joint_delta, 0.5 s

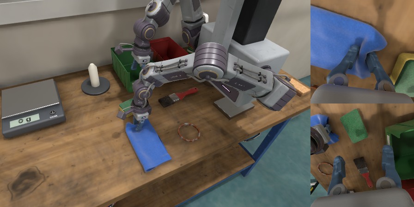R joints 167 9 26 121 22 -41 7, 352 -150 173, 14 0 -99, 0 -100 0, 72. L joints 122 -19 42 80 41 -31 12, 416 -17 18, 14 6 -99, 0 -100 -6, 11. Torso joints 482. Base. Camera 628 479 668, -36 -62 -69, -89 46 5

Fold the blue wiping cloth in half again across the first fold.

R501500501500500499501500 L503521500525494514499493 B500500500
